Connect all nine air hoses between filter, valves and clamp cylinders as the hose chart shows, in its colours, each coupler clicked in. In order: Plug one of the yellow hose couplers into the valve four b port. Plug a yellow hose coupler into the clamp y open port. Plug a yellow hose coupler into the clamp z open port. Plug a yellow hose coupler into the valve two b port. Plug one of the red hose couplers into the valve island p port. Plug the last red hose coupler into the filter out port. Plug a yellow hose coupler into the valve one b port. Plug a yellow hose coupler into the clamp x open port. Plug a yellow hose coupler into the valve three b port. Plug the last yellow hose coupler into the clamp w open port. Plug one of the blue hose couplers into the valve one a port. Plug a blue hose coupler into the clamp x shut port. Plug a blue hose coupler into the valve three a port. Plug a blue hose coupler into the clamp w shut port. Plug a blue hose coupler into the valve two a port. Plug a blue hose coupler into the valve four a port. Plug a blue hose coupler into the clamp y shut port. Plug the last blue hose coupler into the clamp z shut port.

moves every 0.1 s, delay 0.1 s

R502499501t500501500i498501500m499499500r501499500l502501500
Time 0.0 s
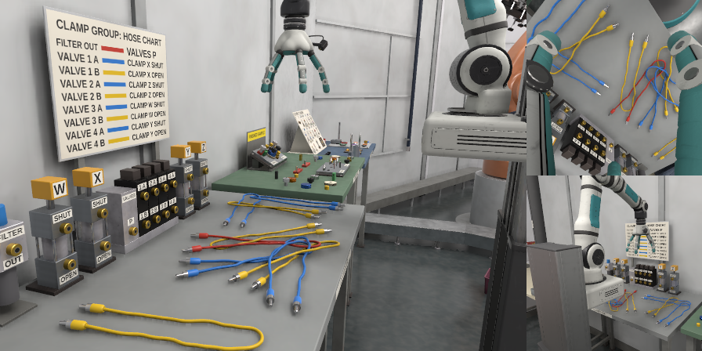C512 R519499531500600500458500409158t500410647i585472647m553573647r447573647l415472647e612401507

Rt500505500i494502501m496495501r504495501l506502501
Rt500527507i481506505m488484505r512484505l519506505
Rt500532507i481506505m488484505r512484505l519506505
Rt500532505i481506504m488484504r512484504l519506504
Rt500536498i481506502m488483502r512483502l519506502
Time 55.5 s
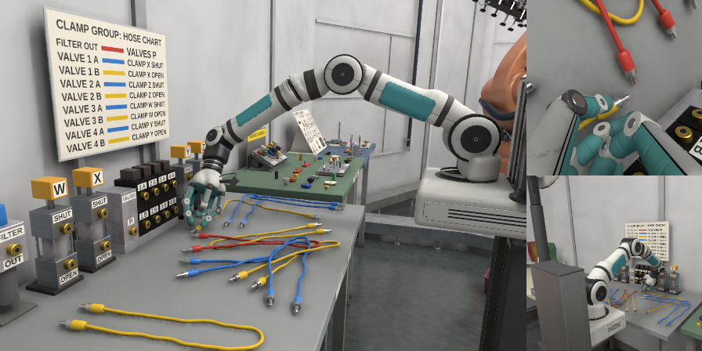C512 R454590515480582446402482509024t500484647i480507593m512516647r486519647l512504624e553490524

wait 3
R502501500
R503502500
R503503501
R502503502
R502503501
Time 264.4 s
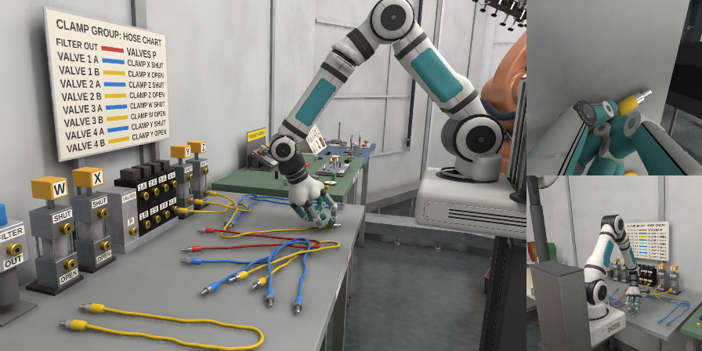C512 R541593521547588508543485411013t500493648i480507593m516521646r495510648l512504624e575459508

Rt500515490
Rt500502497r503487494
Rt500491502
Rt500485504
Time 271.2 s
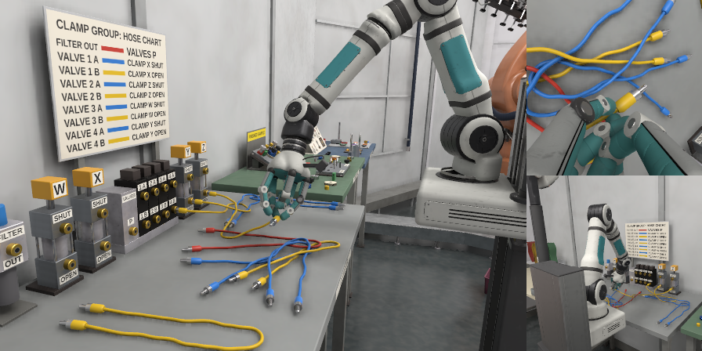C512 R507571477475588460405486528014t500489648i480507593m516521646r495505647l512504624e596446502

R487499496500515501500
R487500496500514501500
R488500497500514500500
R488499497500514500500
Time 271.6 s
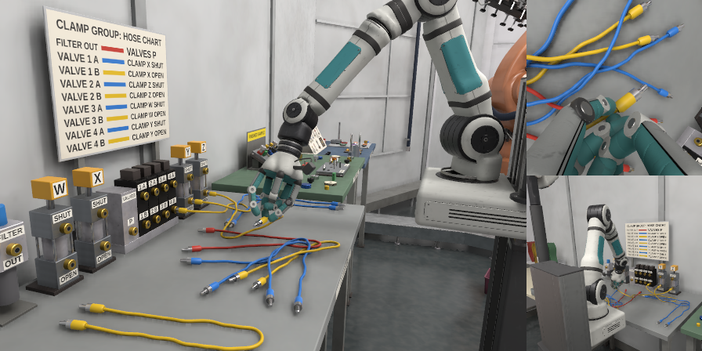C512 R500572475467588467413486548014t500489648i480507593m516521646r495505647l512504624e595447500

R487499497500515501500
R487499497500515501500
R487500498500514500500
R486500500500514500500
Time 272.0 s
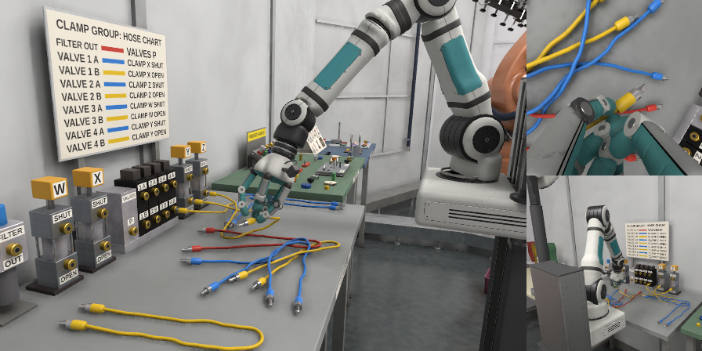C512 R494572474461588475426486566014t500489648i480507593m516521646r495505647l512504624e593448498

R485500501500515501500
R485501503500515501500
R484501504500514500500
R484502505500514500500
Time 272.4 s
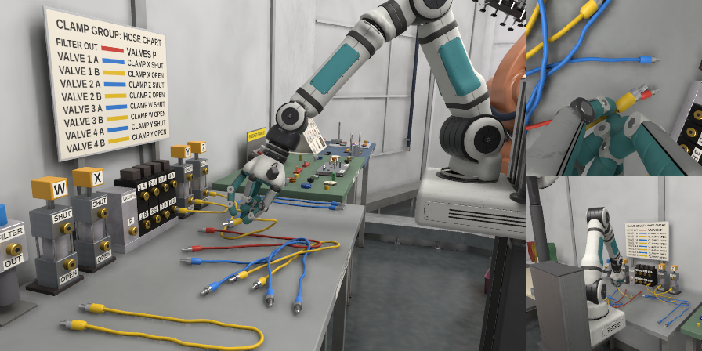C512 R486573475456588484443486581014t500489648i480507593m516521646r495505647l512504624e589450496

R484502505500515501500
R485502505500515501500
R485501504500515500500
R484501504500515500500
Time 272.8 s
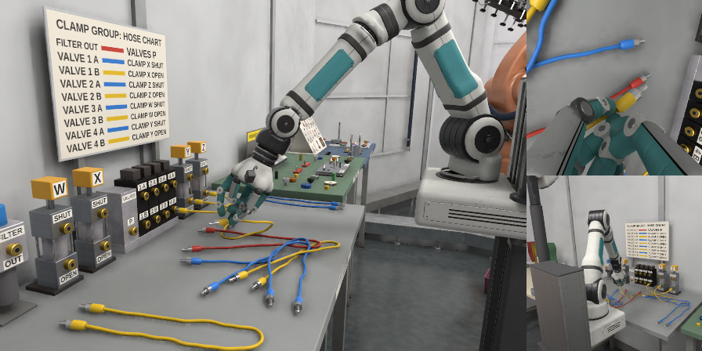C512 R479574477453588493459486590014t500489648i480507593m516521646r495505647l512504624e585452494

R484501505500515500500
R484502506500514500500
R484502507500514501500
R483502509500514501500
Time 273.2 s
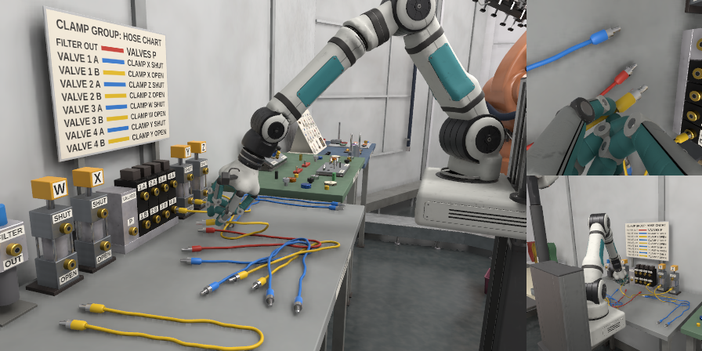C512 R471576480453588505482486597014t500489648i480507593m516521646r495505647l512504624e578457492

R481503511500513501500
R480504515501512501500
R480505517501512502500
R479505518500512502500
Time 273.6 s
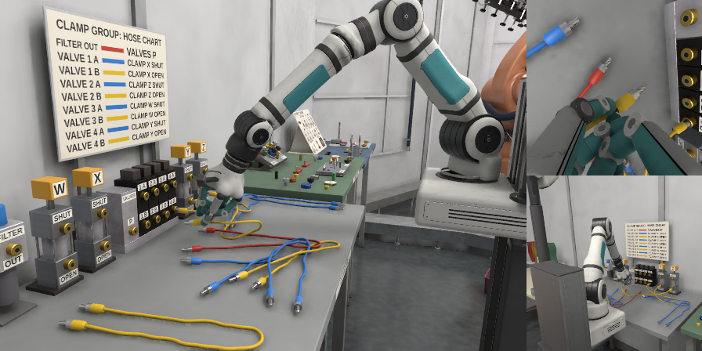C512 R463578485454588513499485599013t500489648i480507593m516521646r495505647l512504624e573461491

R479505518500511502500
R480505517501509501500
R483505514501508501500
R485505511500506501500
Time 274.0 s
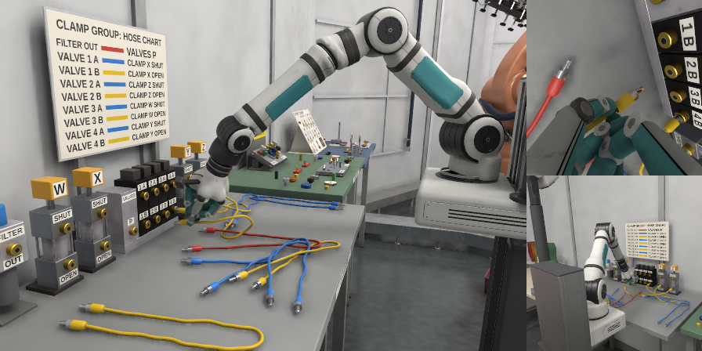C512 R452581494456587521517485597014t500489648i480507593m516521646r495505647l512504624e564469492

R488504508500503501500
R491502505
R494502503500501501500
R496501502
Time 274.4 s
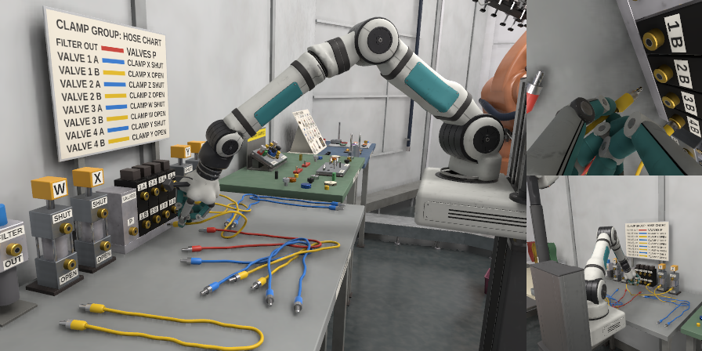C512 R447583496456587523520485597014t500489648i480507593m516521646r495505647l512504624e561474493

R498500501
hold
hold
hold
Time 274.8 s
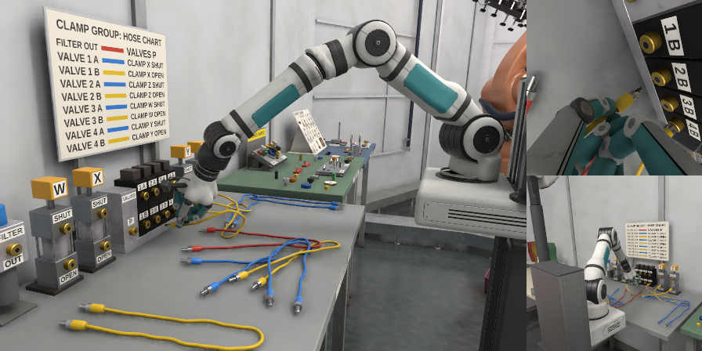C512 R447583496456587523520485597014t500489648i480507593m516521646r495505647l512504624e560474493

hold
hold
hold
hold
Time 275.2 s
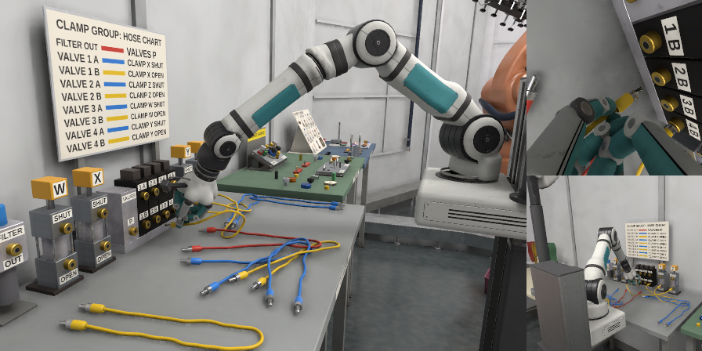C512 R447583496456587523520485597014t500489648i480507593m516521646r495505647l512504624e560474493

R501497501501498501500
R501497501502497503500
R500496501502497505500
R500496501502496505500
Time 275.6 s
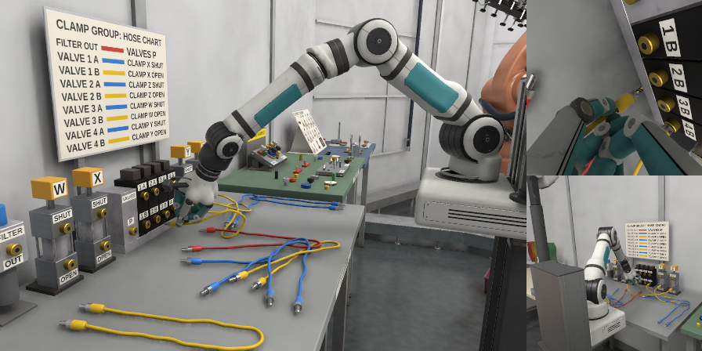C512 R446583496451584523517483597014t500489648i480507593m516521646r495505647l512504624e561473493

R500496501502496505500
R500496501502496506500
R500496501502496505500
R501497501502496504500
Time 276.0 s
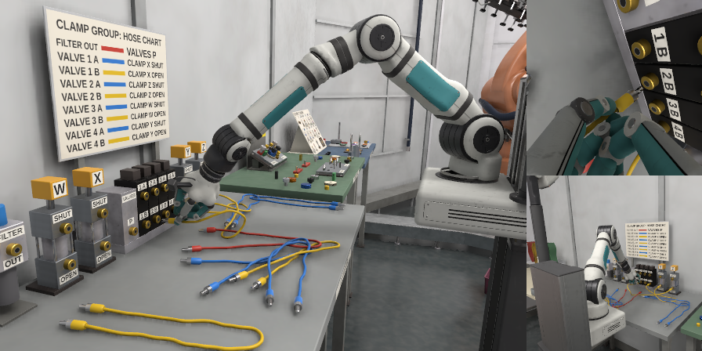C512 R445581497444580522513481597014t500489648i480507593m516521646r495505647l512504624e563471493

R500498501501497503500
R499498501
R500498501500500501500
R501499501
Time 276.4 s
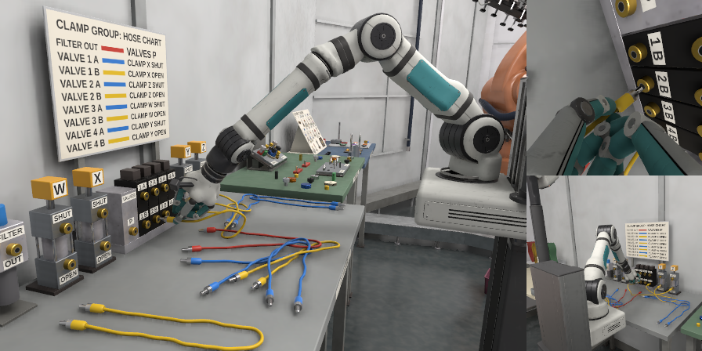C512 R445581497441578522511481598014t500489648i480507593m516521646r495505647l512504624e563471493

hold
hold
hold
R500500501
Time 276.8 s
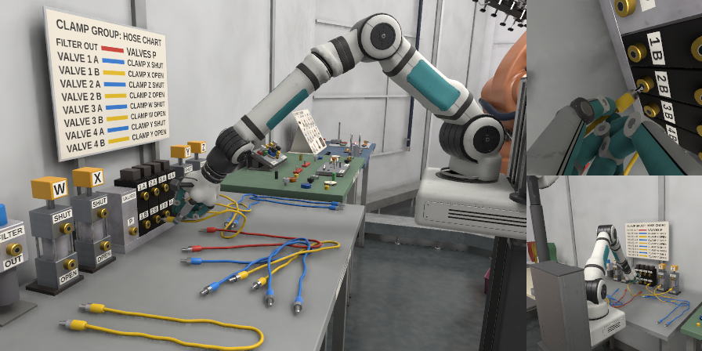C512 R445581497441578522511481598014t500489648i480507593m516521646r495505647l512504624e563471493

R499500501
R499500501
R499500501
R499499502
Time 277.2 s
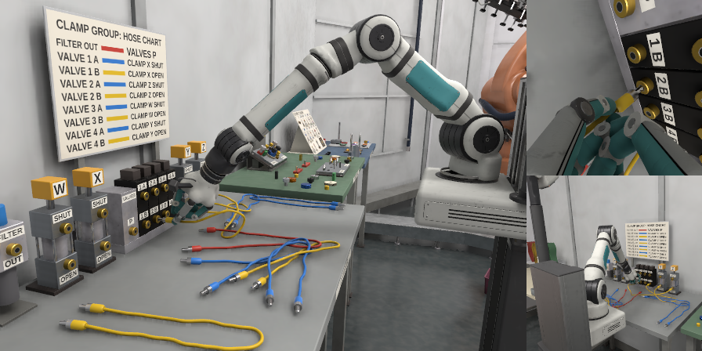C512 R444582497441578522511481598014t500489648i480507593m516521646r495505647l512504624e562472494

R498498502
R498498502
R499499501
R499499501
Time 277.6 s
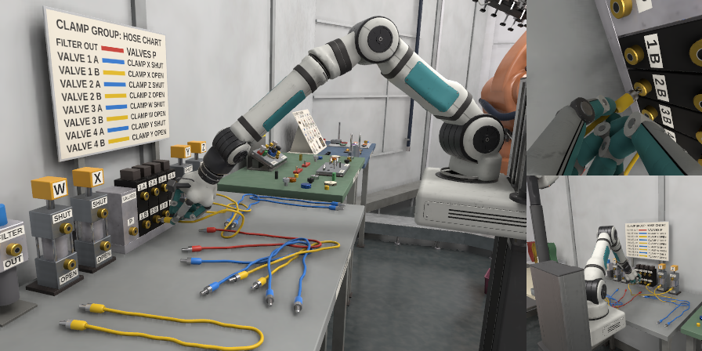C512 R443582498441578522511481598014t500489648i480507593m516521646r495505647l512504624e562472494

R498499501
hold
R499498502
hold
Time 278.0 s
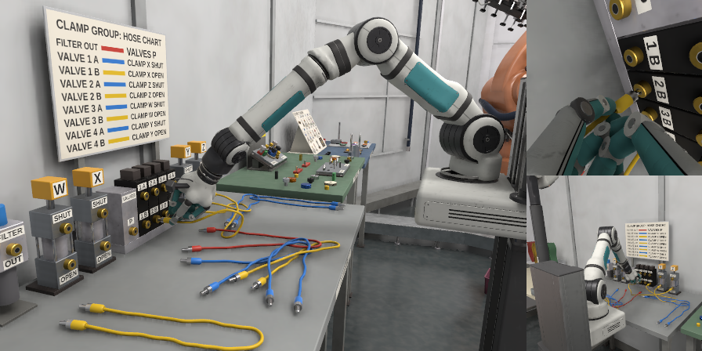C512 R442582498441578522511481598014t500489648i480507593m516521646r495505647l512504624e561473494

hold
R500499501
hold
R499499501
R498498502
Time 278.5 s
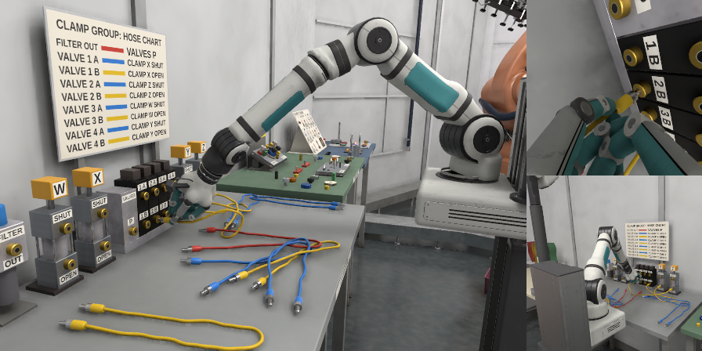C512 R442582498441578522511481598014t500489648i480507593m516521646r495505647l512504624e561473494

R497498502
R497498502
R497499503r503491495
R497499503r504491495
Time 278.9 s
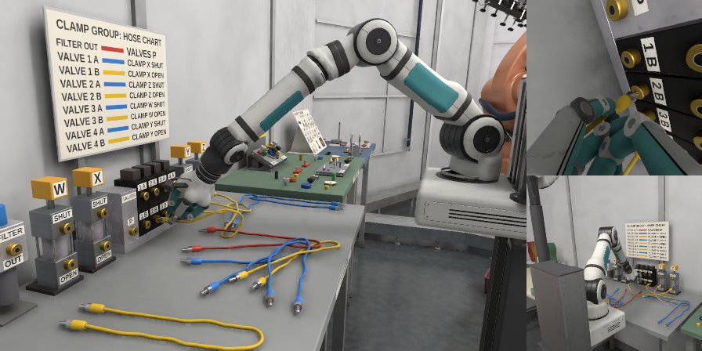C512 R441582498441578522511481598014t500489648i480507593m516521646r494504647l512504624e560474494

R497499502r503490495
R496498502
R496498502t500511493r504490495
R496499502t500512492
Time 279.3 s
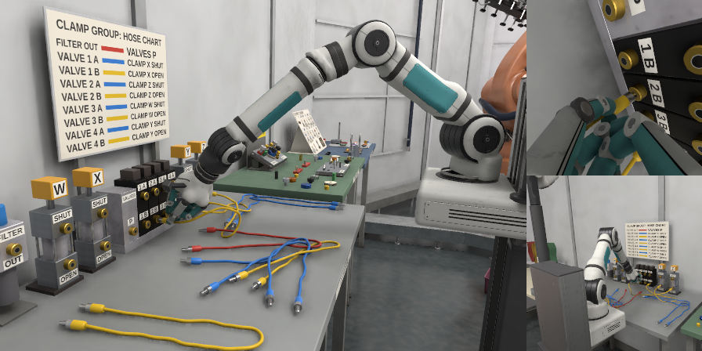C512 R440582499441578522510481598015t500490647i480507593m516521646r490501647l512504624e560474494

R496499502t500514491r506491495
R496499503t500515490r506490494
R495499504t500517488r506490494
R495500504t500518487r506489494
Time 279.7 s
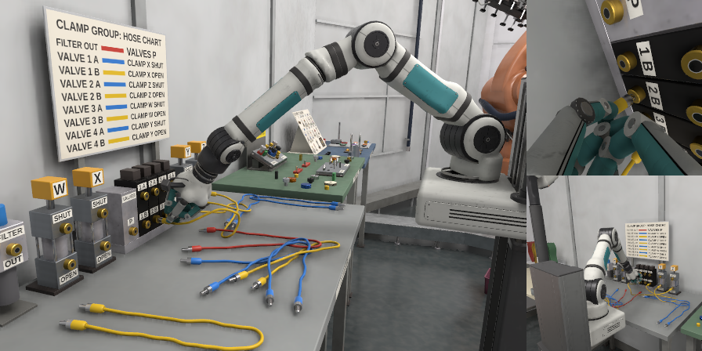C512 R439582498441578521510481598014t500494645i480507593m516521646r487501648l512504624e560475494

R494500505
R495500501t500495503r507492495
Rt500494503
hold
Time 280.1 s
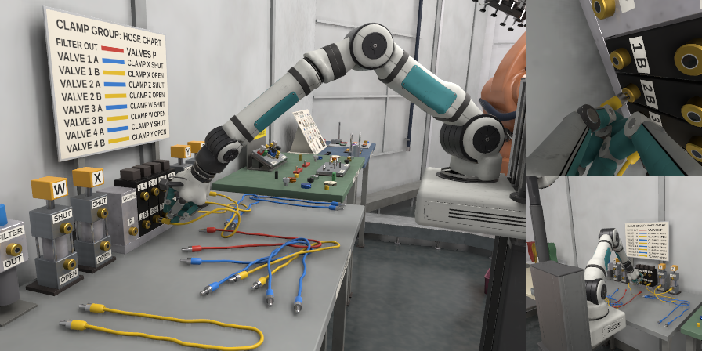C512 R438581500442578522511481598013t500501640i480507593m516521646r484493646l513504624e559476495

hold
Rt500498501
Rt500486504
Rt500486504
Rt500486504r508495496
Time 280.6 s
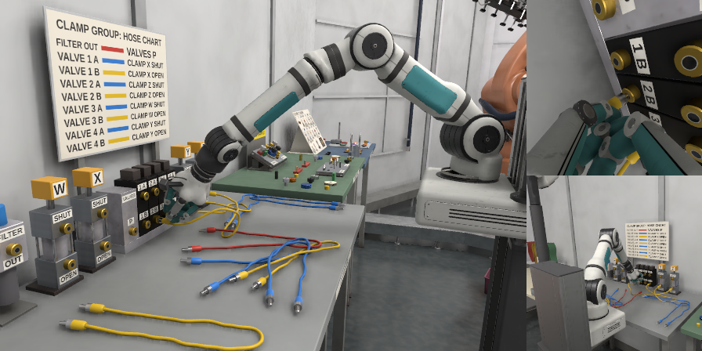C512 R438581500442578522511480597016t500495640i480507593m516521646r484493646l512504624e559476495

Rt500486503r507493495
Rt500486503r506492495
Rt500486502r506491494
Rt500491500r506491494
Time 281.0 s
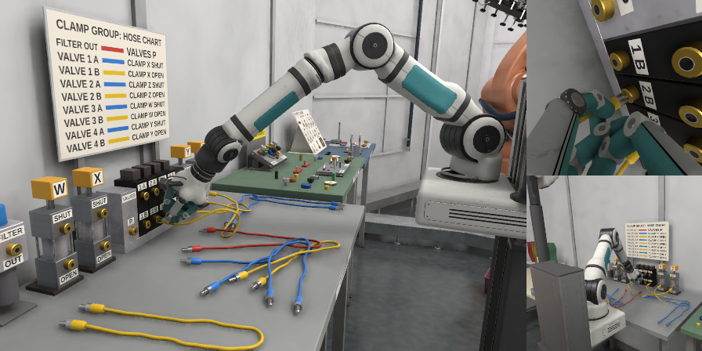C512 R438581500442578522511480597026t500481643i480507593m516521646r483493646l512504624e559476495

Rt500505496r506491494
Rt500510496r505490494
Rt500510497
Rt500505499r505490494
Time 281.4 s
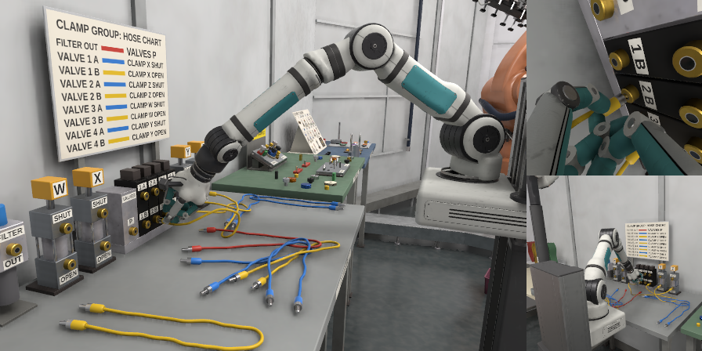C512 R438581500442578522511480597025t500484639i480507593m516521646r482492646l513504624e559476495

Rt500501500
R501502497t500500501r505489493
R502502496
R503502495t500499502
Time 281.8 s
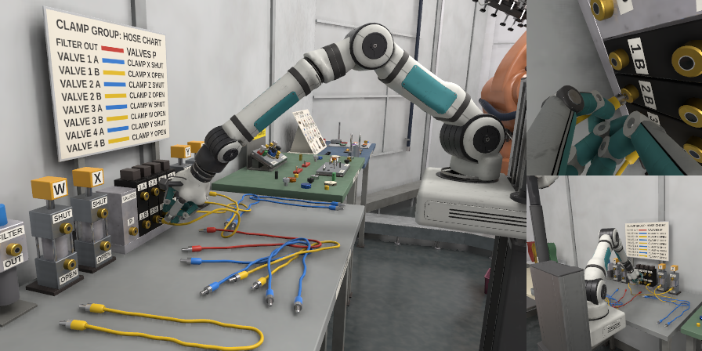C512 R438581500441578522511480597023t500487639i480506592m516521646r483492646l513503624e559476495

R505501495
R505501495t500499502r503488493
R506500496
Rt500498502
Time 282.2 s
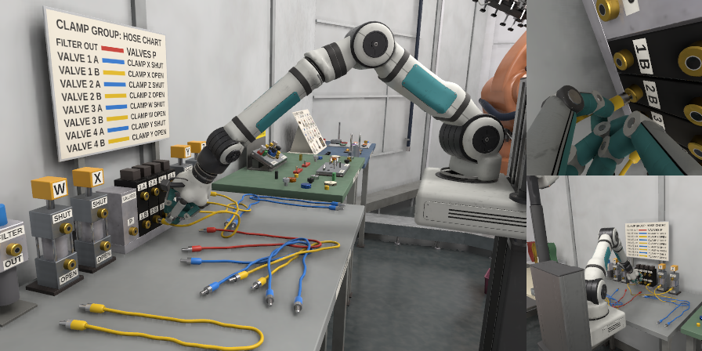C512 R439582499441578522511480597022t500485641i480506593m516521646r485493647l513503624e560474494

R504500498t500498502
Rt500498502
Rt500498502
Rr504503500
Rt500499501r506514503
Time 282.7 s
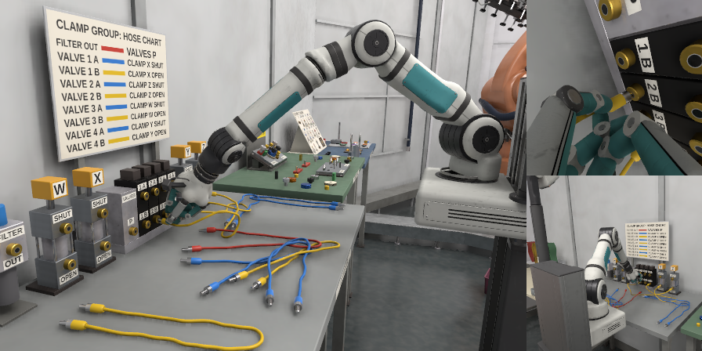C512 R440582499441578522511480597023t500482645i480506593m516521646r487495647l513503624e560474494

Rr506515503
Rr503512502
Rr500510501
Rr498509501
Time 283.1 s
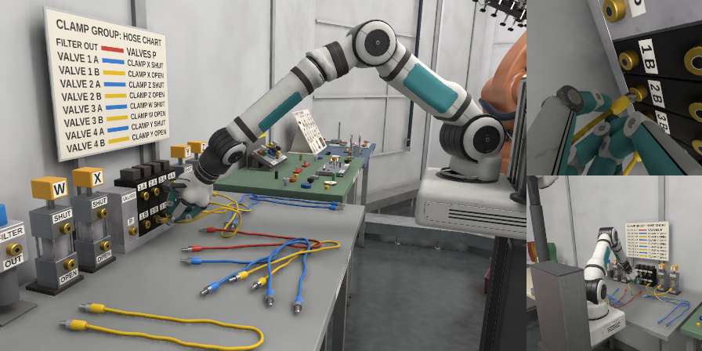C512 R440582498441578522511481598022t500482645i480507593m516521646r492509650l512504624e560474494

Rr498509501
Rr496507500
Rt500499501r494506500
Rt500498501r495503499
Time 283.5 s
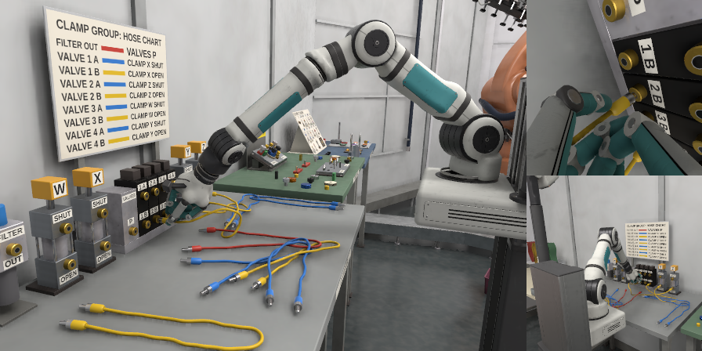C512 R440582498441578522511481598028t500482645i480507593m516521646r488518650l512504624e560474494

Rt500498501r499500498
Rr501497497
Rr502497497
hold
R502499501500499498500
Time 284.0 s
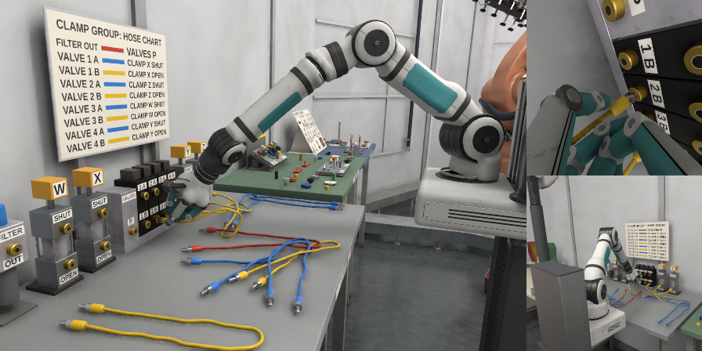C512 R440582498441578522511481598028t500480646i480507593m516521646r488516647l512504624e560474494

R502499501499498497500
R502500501498497495500
R503500501498496494500
R503500501498495493500
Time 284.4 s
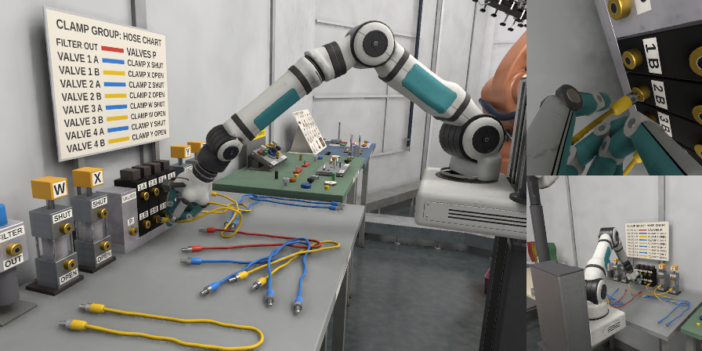C512 R441583499446582518505482598028t500480646i480507593m516521646r488516646l512504624e560475495

R503499500498495493500
R503500500498497494500
R502500501498498496500
R501500501499498498500
